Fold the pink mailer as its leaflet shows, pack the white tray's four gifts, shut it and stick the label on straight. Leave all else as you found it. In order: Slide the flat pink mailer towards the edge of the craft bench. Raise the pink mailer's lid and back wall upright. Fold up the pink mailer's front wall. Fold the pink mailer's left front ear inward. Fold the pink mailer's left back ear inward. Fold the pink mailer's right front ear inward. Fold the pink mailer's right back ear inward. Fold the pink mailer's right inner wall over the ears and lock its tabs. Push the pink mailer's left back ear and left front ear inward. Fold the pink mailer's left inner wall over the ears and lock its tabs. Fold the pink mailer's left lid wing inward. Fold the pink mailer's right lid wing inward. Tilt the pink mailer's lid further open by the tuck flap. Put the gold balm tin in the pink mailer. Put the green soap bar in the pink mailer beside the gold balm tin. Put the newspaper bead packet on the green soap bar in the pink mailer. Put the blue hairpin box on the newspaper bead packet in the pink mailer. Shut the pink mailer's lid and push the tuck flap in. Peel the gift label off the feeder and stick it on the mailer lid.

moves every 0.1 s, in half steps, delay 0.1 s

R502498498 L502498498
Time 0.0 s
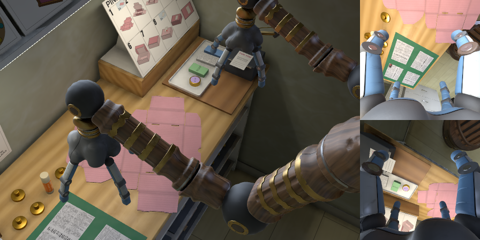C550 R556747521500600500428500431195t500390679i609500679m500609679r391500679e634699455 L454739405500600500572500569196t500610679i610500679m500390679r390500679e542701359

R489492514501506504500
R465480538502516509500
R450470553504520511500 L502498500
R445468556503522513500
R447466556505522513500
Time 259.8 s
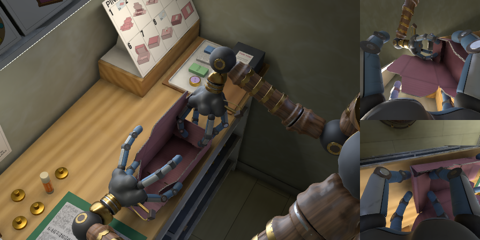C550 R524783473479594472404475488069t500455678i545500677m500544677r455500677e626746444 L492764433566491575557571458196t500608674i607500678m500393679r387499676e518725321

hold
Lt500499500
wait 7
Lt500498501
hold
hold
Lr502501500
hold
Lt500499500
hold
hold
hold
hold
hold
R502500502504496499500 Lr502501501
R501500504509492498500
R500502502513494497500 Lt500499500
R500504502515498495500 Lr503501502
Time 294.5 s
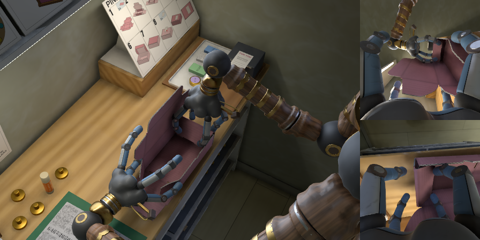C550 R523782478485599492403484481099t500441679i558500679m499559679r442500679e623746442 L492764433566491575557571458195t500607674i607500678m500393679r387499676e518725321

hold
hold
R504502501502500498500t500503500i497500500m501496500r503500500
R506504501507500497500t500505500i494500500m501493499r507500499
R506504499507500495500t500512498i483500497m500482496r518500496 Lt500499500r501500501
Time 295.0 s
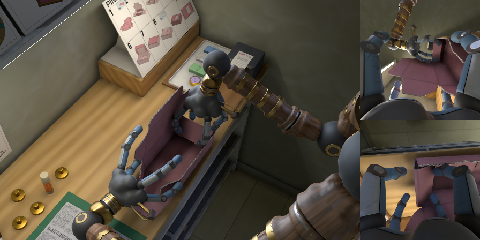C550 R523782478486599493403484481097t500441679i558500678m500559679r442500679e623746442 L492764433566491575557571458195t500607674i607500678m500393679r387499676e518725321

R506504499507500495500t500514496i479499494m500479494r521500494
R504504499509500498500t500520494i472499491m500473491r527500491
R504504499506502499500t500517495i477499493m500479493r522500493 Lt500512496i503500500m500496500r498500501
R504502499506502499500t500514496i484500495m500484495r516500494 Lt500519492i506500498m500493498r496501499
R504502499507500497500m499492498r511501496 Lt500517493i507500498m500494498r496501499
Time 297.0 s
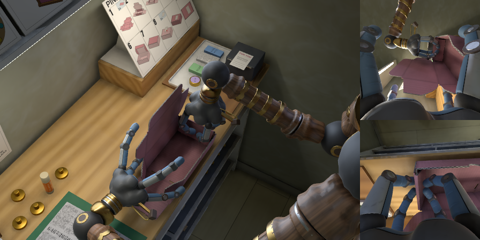C550 R525785478490599506402491481026t500475672i521503670m503521670r478499671e626746442 L492763433565492576557571459196t500625670i624500670m500376670r376500670e519725320

L512498502500492500500t500508493
L511498506500490500500i505500497
R504506501m497491495 L510496508500488500500r498500499
L512498511500488500500
L512498511500490500500
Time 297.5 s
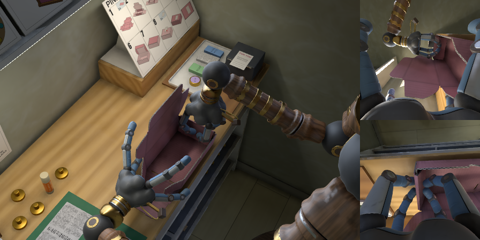C550 R525785478489599506402491480026t500475672i520503670m503521670r478499671e626746443 L495763434558492581561571464196t500635661i635500663m500365663r365500663e526728315

L512500513500490500500
L510500512500490500500
L507500508
L503498503500498500500
hold
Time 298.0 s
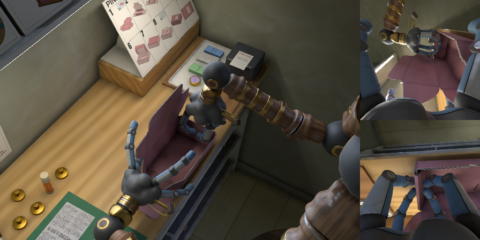C550 R525785478489599506402491480026t500475672i520503670m503521670r478499671e626746443 L496763437552492585563571469196t500635661i636500663m500365663r364500663e533732313

hold
Lt500496504i497500502m500503502r503500502
Lt500494506i494500503m500506503r506500503
Lt500494505
Lt500494504i495500502m500505502r505500502
Lt500495504i496500503m500504503r504500503
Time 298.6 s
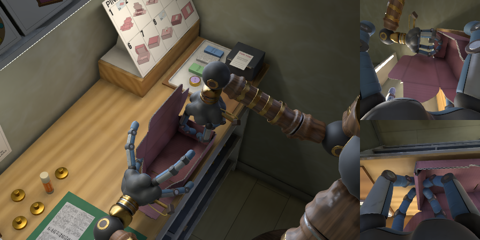C550 R525785478489599506402491480026t500475672i520503670m503521670r478499671e626746443 L496763437551491585563571469196t500630666i631500665m500370666r369500665e534732313

Lt500496503i495500504m500505504r505500504
Lt500496503i495500504m500505504r505500504
Lt500496502i493500504m500506504r507500504
Lt500497502i494500504m500506504r506500504
Lt500497502i495500504m500505504r505500504
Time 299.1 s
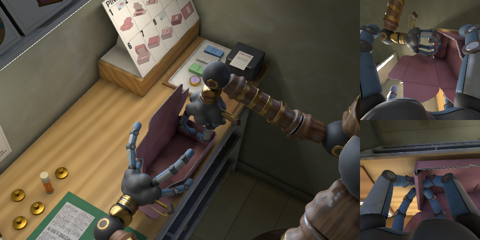C550 R525785478489599506402491480026t500475672i520503670m503521670r478499671e626746443 L496763437551491585563571469196t500623671i624500670m500377670r376500670e534732313

Lt500498502i496500503m500505503r499500500
Lt500497502i495500503m500506503r499500499
Lt500497503i494500504m500506504
Lt500496502i494500503
Lt500496502i494500503m500504503
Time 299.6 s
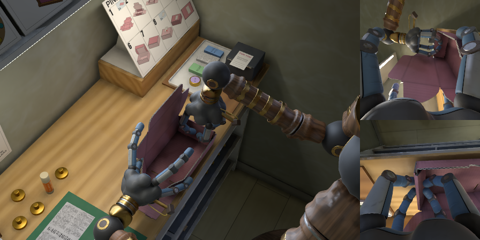C550 R525785478489599506402491480026t500475672i520503670m503521670r478499671e626746443 L496763437551492585563571469196t500618674i616500675m500385676r377500671e534732313

Lt500501499i494500502m500507502
Lm500508501
L502502502i497500501
Li494500501m500505500
L502502500m500505500
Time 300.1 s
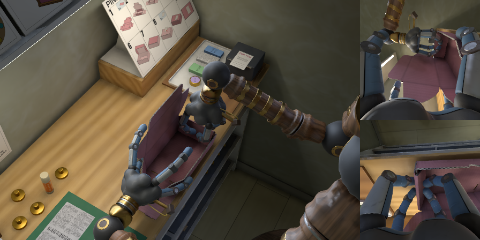C550 R525785478489599506402491480026t500475672i520503670m503521670r478499671e626746443 L496763437551492585563571469196t500619674i609500679m500395679r377500671e534732313

Li495500500m500505500
Li496500500m500505500
Li496500500m500505500
Li496500500m500505500
Li496500499m500505500
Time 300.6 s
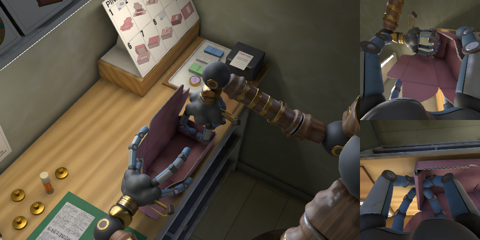C550 R525785478489599506402491480026t500475672i520503670m503521670r478499671e626746443 L496764437551491585564571469196t500619674i600500679m500402679r377500671e534732313

Li496500499m500505500
Li496500500m500505500
Li495500500m500505500
Li494500500m500505500
Li495500500m500506500
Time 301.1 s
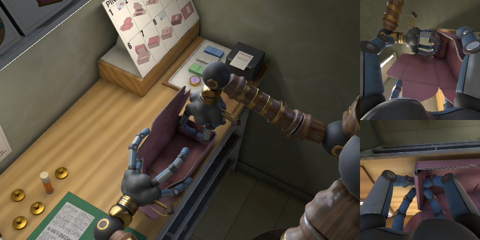C550 R525785478489599506402491480026t500475672i520503670m503521670r478499671e626746443 L496764437551492585564571469191t500619674i594500679m500409679r377500671e533732313

Li495500500m500506500
Li494500500m500506500
L504498501m500500501
Li494500500
Li494500500m500498500
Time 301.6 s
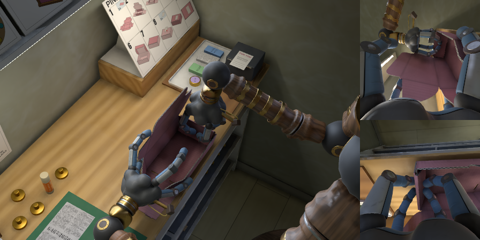C550 R525785478489599506402491480026t500475672i520503670m503521670r478499671e626746443 L496764437551492585563571469186t500619673i585500679m500414679r377500671e534732313

Li494500500
Li494500500
Li494500500
Li494500500
Li495500500
Lt500483506i527500501m500482500r518500508
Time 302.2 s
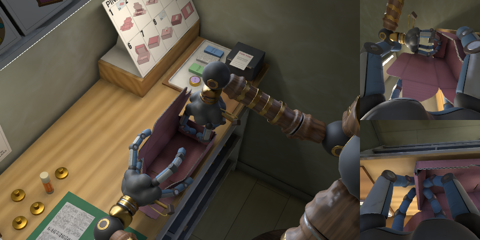C550 R525785478489599506402491480026t500475672i520503670m503521670r478499671e626746443 L496764437551492585563571469187t500619673i575500679m500413679r377500671e534732313

Lt500486507i532500501m500480500r512500507
Lt500493503i533500496m500475496r505501503
Lt500502499i525500492m500482494r499504500
Lt500501498m500488494r499505499
Lt500502498r500505500
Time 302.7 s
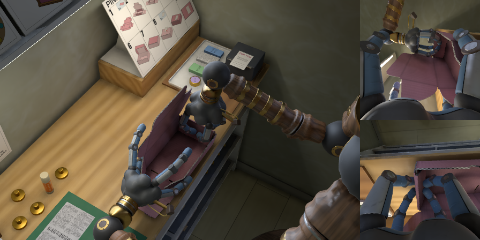C550 R525785478489599506402491480026t500475672i520503670m503520670r478498671e626746443 L496764437552492585563571468196t500614676i611500677m500386676r380497673e533732313

Lt500504497
Lt500505497
Lt500504499r503502501
Rr511502494 Lr503501501
Lt500500501r503501501
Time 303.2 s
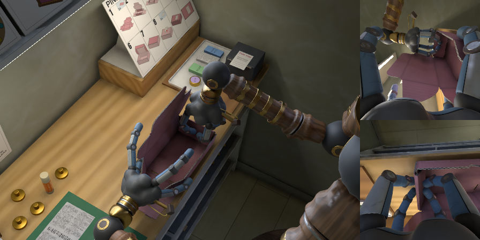C550 R525785478490599506402491480026t500475672i520503670m503520670r478498671e626746443 L496764437551492585563571469196t500621672i620500673m500380672r379501672e534732313

Lr503500501
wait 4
Lr502500501
hold
Lr502499501
hold
hold
Rr511503494
hold
hold
Lt500495503i496500503m500504503r499500500
hold
Lm500504503
Lt500495502i490500504m500508503r511500505
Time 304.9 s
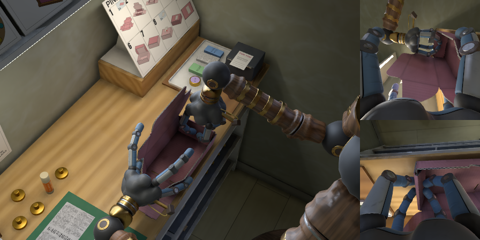C550 R525785478489599506402491480026t500475672i520503670m503520670r478498671e626746443 L497764437551492585563571469196t500617675i617500675m500383675r378500672e534732313

Lt500487504i478500506m500519506r523500508
Lt500484505i475500507m500523506r527501509
Rm497492496 Lt500490503i487500503m500512503r518503506
Lt500489505i494500503m500506503r512504506
Ri492496496 Lt500492504i503500501m500497501r507505504
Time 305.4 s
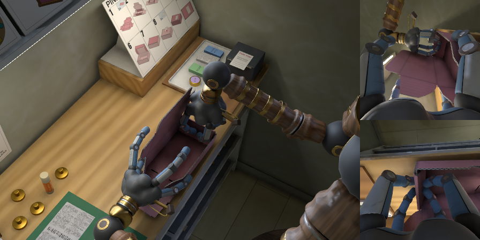C550 R525785478489599506402491481025t500475672i520503670m503520670r478498671e626746443 L496764437552492585564570468187t500610677i593500682m500404681r390497677e533732313

Lt500494503i506500500m500494500r504505503
Lt500495502i508500498m500492498r503506501
Lt500496501i508500497m500492497r502505501
Lt500497501i507500498m500493498r502504501
Li505500498r501504501
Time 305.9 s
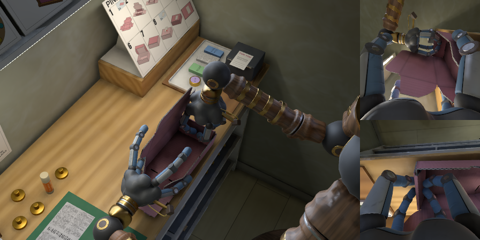C550 R525785478489599506402491481025t500475672i520503670m503520670r478498671e626746443 L496764437552492585563571468196t500611678i602500681m500395680r388497677e533732313

Ri492495496 Lt500497501i504500499m500497499r502503501
Lm500498499
Lt500497501r502502501
Rt500503499i495497498m498496498r507502497
R502504500t500501500i499500500m500499500r501500500 Li501500500m500499500
R502504502500498500500t500499500i501500500m500501500r499500500
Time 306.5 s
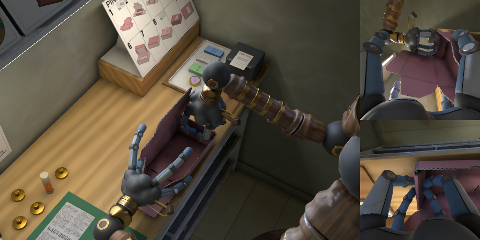C550 R525785478490599506402491481025t500475672i520504670m503520670r478498671e626746443 L496764437551492585563571469196t500612677i608500680m500390679r386499677e533732313

R501506506t500498500i502500500m500502500r498500500
R500506508500496500500t500498500i502499500m499503500r498501500
R498506510500496498500t500497500i503499500m499503500r497501500 Lt500498501
R498504510500496498500t500487503i516497504m498516504r485502503
Rt500484505i524496507m497525507r478502506
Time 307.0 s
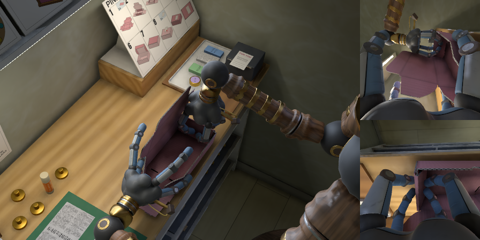C550 R525786480490599506403492477033t500471672i524505670m503523670r475498672e625746442 L497764437551491585563571469196t500611678i609500680m500390679r386498677e534732313

Rt500486505i528494508m497523507
Rt500492503i524495506m498512505r489501504
Rt500496502i517496504
Ri510497502
Rt500498501i505497501r499500501
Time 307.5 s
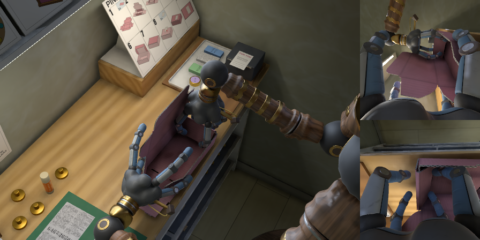C550 R524786480490599506403492477074t500453678i557500680m500547679r453500678e625746442 L497764437552491585564571469196t500612677i609500680m500390679r386498677e534732313

Ri501498500
Ri498498500m500501500 Lt500492503i494500502m500506502r507503503
Ri496498500 L500500500t500487504i484500504m500515504r515503505
Ri495499500 L500502502t500480506i476500505m500524506r524503507
Ri494498499 L500504502i480500504m500520504r522504506
Ri495497499 Lt500487504i491500502m500509502r515506504
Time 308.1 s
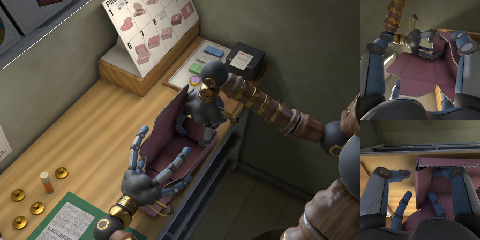C550 R524786480490599506403492477076t500452679i554500680m500548679r452500679e624746442 L496764437552491585564570468185t500608679i594500683m500404682r392497679e533732314

R504502501i497496499 Lt500493502i504500499m500495499r506508502
R504502501502498500500i499495499 Lt500496501i512500498m500489498r501507501
Ri499494499m498501500 Lt500498501i514500497m501487497r499506500
Lt501498501i512500497m500490497r498505499
Rm498502500 Lt500498500i509500497m500492497r498503499
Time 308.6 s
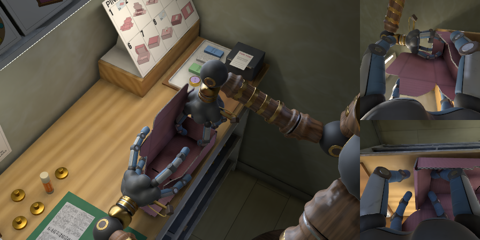C550 R524786480490599505403492478075t500452679i549502679m501547679r452500679e624746442 L496765437552491585563571468187t500608679i595500683m500401682r392498679e533732314

Ri498494499 Lt500498501i507500498m500494498r498502499
Lt500499500i506500498m500495498
hold
Lm500498499
Rm500501501 Lt500498501i500499500m500500501
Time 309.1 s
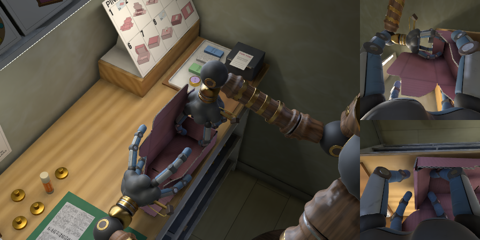C550 R524786480490599506403492477076t500452679i548499679m499548679r452500679e625746442 L496765437551491585564571469196t500610678i606500680m500392679r388499678e533732314

Rt500503500i499499500m501498501r502500500 Li499500501m500501501r502501501
R504502499502502498500t500503499i496501499m501496499r505500499 Lt500495502i496500501m500504501r504501501
R504506499507504497500t500505498i492501497m501492497r508500497 Lt500492503i492500503m500508503r508501503
R504508499i492501498 Lt500490503i488500503m500511503r512502504
R506508501504500499500t500504499i493500498m500494498r506500498 Lt500492502i492500502m500508502r509503503
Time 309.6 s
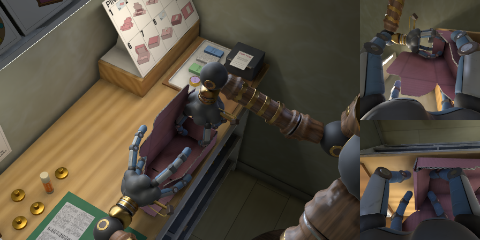C550 R525786480491599508403493479069t500456678i546500678m500544678r457500678e625746442 L496765437551491585564571469194t500609679i603500681m500395680r390499678e533732314

R505506503505500497500i495499499m500497500r503500500 Lt500494501i498500500m500502500r506504502
R505506503m500498500 Lt500497501i504500499m500496499r503505501
R505506503504498499500t500502500i496498499m500498500r502500500 Lt500498501i507500498m500493498r501504500
R505504503504498499500 Lt500499501i507500498m500493498r500503500
R505504503t500502500i496498500m500498500r502500500 Li506500498m500494498r500503500
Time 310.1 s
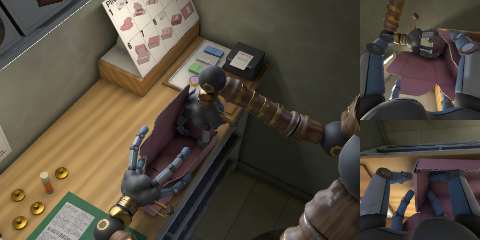C550 R525788480493599511402495479059t500460677i541502677m500539677r462500677e625746442 L496765437551491585564571469191t500609679i599500682m500399681r390498678e533732314

R505504503504498499500m500498500r502500500 Lt500498501i505500499m500495499
Rt500502500i496498499m500498500 Lt500498500i504500499m500496499r500502500
Ri496498499m500498500r502500500 Lr500502500
R503502503502500500500t500502500i496498499m500498500r502500500 Lt500494502i496500501m500504501r503502501
Ri496498499m500498500r502500500 Lt500491503i491500502m500509502r509503503
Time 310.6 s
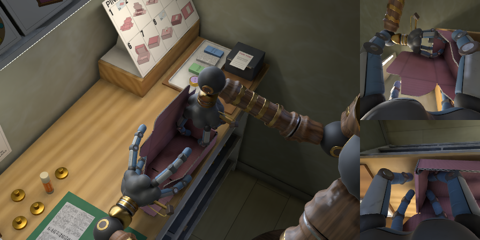C550 R525788481494599512402497479054t500463677i538502677m500537677r465500676e625746442 L496765437551491585564571469196t500611678i606500680m500391679r388499677e533732314

Rt500502500i496499499m500498500r502500500 Lt500490504i490500503m500510503r510503504
Rt500503500i494499499m500496499r503500499 Lt500489503i491500502m500509503r511504505
Rt500503499i493499498m500495498r504500498 Lt500493502i498500500m500502501r507504503
Rt500504499i492498497m500494498r506500498 Lt500495501i503500499m500498500r505504502
Rt500504498i492498497m500494498r506500498 Lt500498500i506500498m500494498r502503500
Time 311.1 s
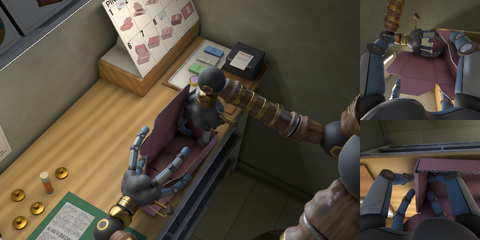C550 R525788481494599512402497480047t500466677i534502677m500533676r469500676e625746442 L496765437551491585564571469184t500606680i595500683m500402683r392498679e533732314

Rt500504499i493498498m500494499r506500499 Li505500498
Rt500504499i492498498m500494498r505500499 Lt500499500i505500498m500495498r501502500
Rt500504499i492499497m499494498r505500499 Li504500499m500496499
Rt500505499i491499497m499493498r506500498 Li503500499r501502501
R502498500t500505499i491499497m500493498r506500498 Lt500500501i502500499m500498499
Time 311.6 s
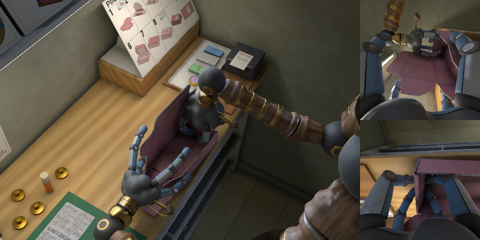C550 R525788481494599513402497479033t500472675i527501675m500525674r477500674e625746442 L496765437551491585564571469192t500607679i603500680m500395680r390499678e533732314

Rt500505498i491499496m500492497r507500497 Li502500499m500499499r502501501
Rt500505499i491499497m500492497r508501497 Lm500498499
Rt500505498i492499496m500492496r509501496 Lt500499500
Rt500505499i492499497m500493497r510501496
Rt500505498i491500496m500492497r511501495 Lm500500501
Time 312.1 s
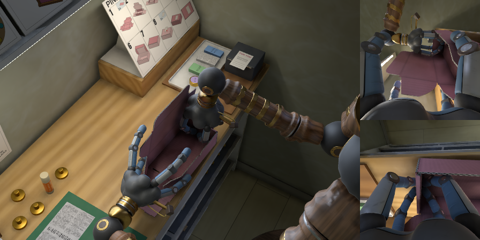C550 R525788481494599513402497479017t500480673i517500672m500517671r482499672e625746442 L496765437551491585564570469196t500608679i605500679m500392679r389500678e533732314

Rt500505498i490500495m499492496r512501494
Rt500507498i488499494m499490495r514501493
Rt500507497m498489494r514502492 Lm500501500
Rt500505498i492498495m498492496r511502494
Rt500502499i495497497m498496498r508503496
R504500501t500499500i499497499m498499499r504503498 Li500500501
R504502501t500498501i501497501m498502501r502503500
R504504501t500497501i502497501m498502501r500503500 Lt500498500
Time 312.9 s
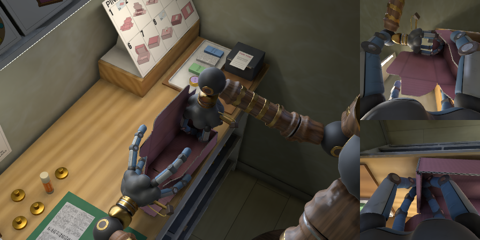C550 R526789481494599513402497479015t500481674i516502673m501516672r483498673e625746442 L496765437551492585564571469196t500608679i606500679m500393680r389500678e533732314

R504504499i502497501m498503501r500503500 Lt500497501i497500500m500502500r504501501
R502506498t500498501i503498501m499503502r499501500 Lt500496502m500503501
R502508500i501499501m499502501r500501500 Lt500497501i498500500m500502500
R502508500t500501500i498499500m500498500r503501499 Li501500500m500499500r502501501
Ri497499499 Lt500499500i502500500r501501501
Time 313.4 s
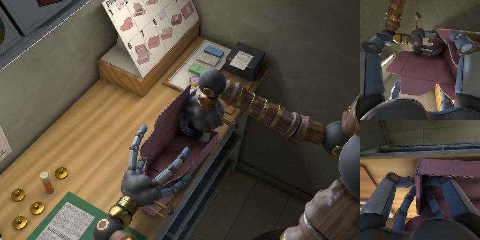C550 R526790481494599513402497479021t500479675i519501674m500519674r481499674e626746442 L496765437552491585563571469192t500607679i603500680m500396680r391499679e533732314

Rt500503499m500497499r504501499 Lm500498499
Rt500494504i509499505m500509505r491501505 Lm500499499
R502500500i511499506m500511506r489501506 Lt500499500i501500499r501501500
Rt500498503r491501504 Lm500498500
Rt500504501i507500503m500503501r497501501 Lt500499500
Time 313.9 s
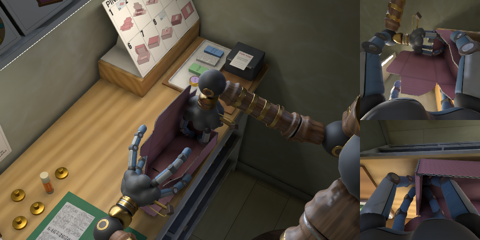C550 R526790481494599513402497479031t500475679i521500676m500525678r474500679e626746443 L496765437551492585563571469196t500608679i605500679m500393679r390499679e533732314

Rt500505500 Li501500500
Rt500505500
Rt500505500r501500500
Rt500505500
Rt500502499i502499502m500497499r504500499
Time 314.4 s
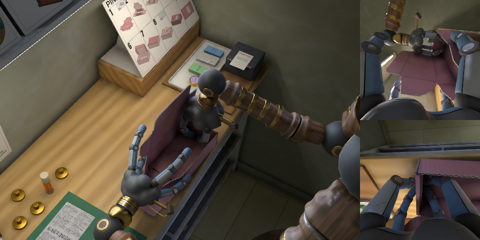C550 R526790481494599513402497479025t500482679i522501676m500527679r473500679e626746442 L496765437551491585563571469196t500608678i606500679m500392679r389499678e533732314

Rt500510493i490499495m500484492r516500492
Rt500518488i479499488m500474485r527500484
Rt500520487i476499485m500474484r526500483
Rt500511493i487498493m498488493r510501494 Lm500501500
Rt500513492i485497491m498486492r510502494
Rt500515491i482496490m497483490r513503492 Li499500500
